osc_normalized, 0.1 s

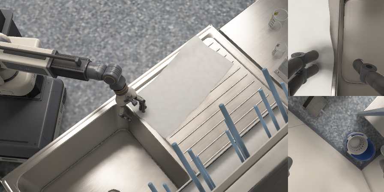R 629 23 1023, 0 0 -100, 0 100 0, 126, tips 0 -75 146, 12 74 147, -12 74 147. L 216 794 916, 30 38 -87, 71 -70 -6, 50, tips 0 34 146, 12 -33 147, -12 -33 147. Camera 808 888 2418, -41 -4 -91, -9 100 0

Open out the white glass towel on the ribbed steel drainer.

[0.000, 0.000, 0.000, 0.000, 0.000, 0.000, -1.00, 0.000, 0.000, 0.000, 0.000, 0.000, 0.000, 0.000, 0.000, 0.000, -0.004, 0.005, 0.000, 0.000, 0.000, 0.000, 0.39, 0.000, 0.000, 0.000, 0.000, 0.000, 0.000, 0.000, 0.000, 0.000]
